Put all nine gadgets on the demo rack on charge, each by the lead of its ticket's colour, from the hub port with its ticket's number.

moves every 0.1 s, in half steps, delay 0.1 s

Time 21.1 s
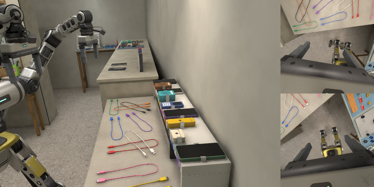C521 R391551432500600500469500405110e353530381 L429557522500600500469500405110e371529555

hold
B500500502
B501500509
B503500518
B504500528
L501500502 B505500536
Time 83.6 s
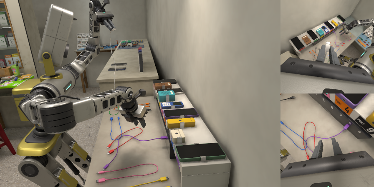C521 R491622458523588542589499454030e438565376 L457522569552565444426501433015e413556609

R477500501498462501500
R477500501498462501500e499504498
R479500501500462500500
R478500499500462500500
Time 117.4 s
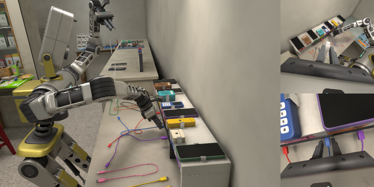C521 R518640482550587502505500400027e462563422 L457522569552565444426501433015e414556609

R496492499
R491480499
R478462499501498502500
R463452504499494504500
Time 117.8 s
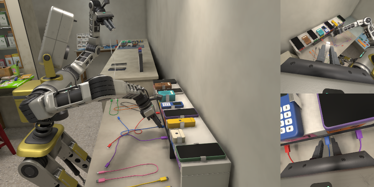C521 R514635482549587503506500400027e461560420 L457522569552565444426501433015e414556609

R448454522500484506500
R439462539498472507500e489470497
R441472549497466505500
R443478551499462504500
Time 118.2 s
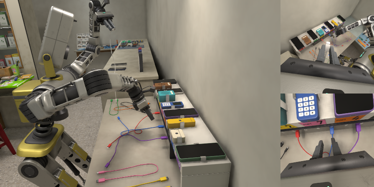C521 R504628489545589510523500403027e458554419 L457522569552565444426501433015e414556609

R449486549499462504500
R454490547497462505500
R454494547497462505500
R456494546497462505500e501498515
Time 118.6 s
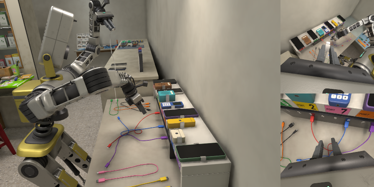C521 R492625501536591522552500415027e459554421 L457522569552565444426501433015e414556609

R455496542497462505500
R456498540497462503500
R456504538497462503500
R454506539497462503500
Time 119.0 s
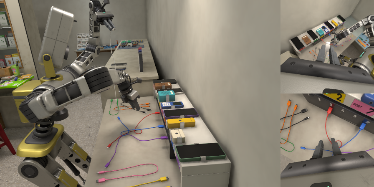C521 R483625509527592528574499433027e459555424 L457522569552565444426501433015e414556608

R453508537497464503500
R453508537497464503500
R456512534495462504500
R460512532495462504500e504512526
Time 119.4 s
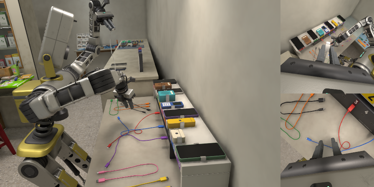C521 R473627517516594531590499456027e461558429 L457522569552565444426501433015e414556608

R461516530494462502500
R461518530496462501500
R464520531496464501500
R466522530496464501500
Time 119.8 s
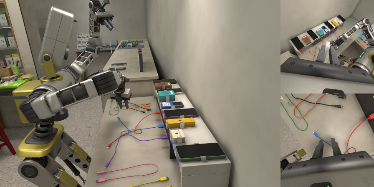C521 R466631523507595531598500479027e462562435 L457522569552565444426501433015e414556608

R467526528496462501500
R468528525496462499500
R472530524496462499500
R474534523496464499500e499522536
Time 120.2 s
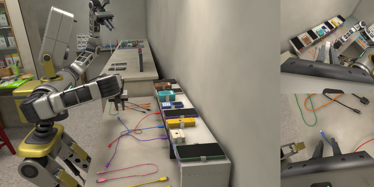C521 R460636529499596529600499507027e463568442 L457522569552565444426501433015e414556608

R477536520496468499500
R480532517496472499500
R487524513497480499500
R494516508500488500500
